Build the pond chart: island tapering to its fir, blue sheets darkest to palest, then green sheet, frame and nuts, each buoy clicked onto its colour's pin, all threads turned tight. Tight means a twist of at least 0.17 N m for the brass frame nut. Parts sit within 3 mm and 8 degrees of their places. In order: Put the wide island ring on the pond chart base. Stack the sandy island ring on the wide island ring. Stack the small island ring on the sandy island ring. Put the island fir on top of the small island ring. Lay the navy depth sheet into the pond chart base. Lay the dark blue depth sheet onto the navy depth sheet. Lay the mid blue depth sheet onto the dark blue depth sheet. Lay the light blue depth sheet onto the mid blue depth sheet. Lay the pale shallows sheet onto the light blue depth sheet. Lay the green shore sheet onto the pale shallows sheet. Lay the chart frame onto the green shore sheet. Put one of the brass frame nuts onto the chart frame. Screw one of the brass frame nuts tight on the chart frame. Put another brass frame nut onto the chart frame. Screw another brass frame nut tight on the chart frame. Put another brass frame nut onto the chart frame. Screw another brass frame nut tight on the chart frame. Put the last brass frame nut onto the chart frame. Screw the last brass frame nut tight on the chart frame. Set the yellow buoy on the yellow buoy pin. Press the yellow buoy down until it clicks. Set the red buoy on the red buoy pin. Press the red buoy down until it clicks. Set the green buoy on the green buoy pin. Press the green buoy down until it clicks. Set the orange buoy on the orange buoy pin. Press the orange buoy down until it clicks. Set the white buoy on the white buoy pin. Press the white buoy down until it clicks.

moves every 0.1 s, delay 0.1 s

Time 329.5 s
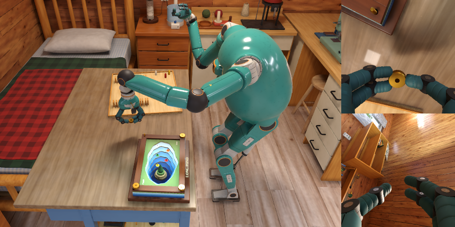C538 R508638688458445428587453485020t500480645i512518647m488518647e552726683 L453704501499600501409500458017t500518629i512484630m488484630e522655475

L509499485499461500500
L509498485499462500500
L509498485500462500500
L509499485500461500500e511494491
L509499485500461500500e510493492
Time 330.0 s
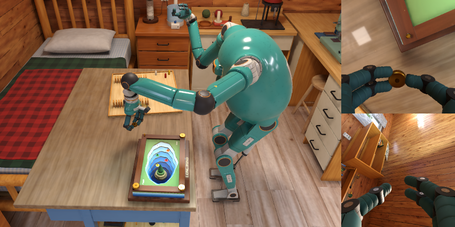C538 R508638688458445428587453485020t500480645i512518647m488518647e552726683 L458704493499600500461500408017t500518629i512484630m488484630e528653470

L508498485500462499500
L508499486500462499500
L508500486500461500500
L508500487500462500500
L508499488500465500500
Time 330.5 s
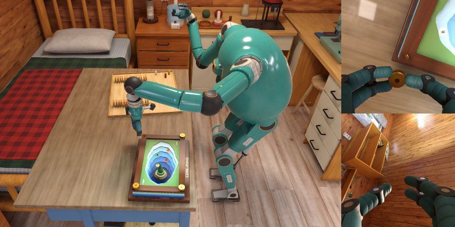C538 R508638688458445428587453485020t500480645i512518647m488518647e552725683 L463703485500600500532501405017t500518629i512484630m488484630e534651466

L507500490500472500500
L505500493500481500500
L502500496500490500500
hold
hold
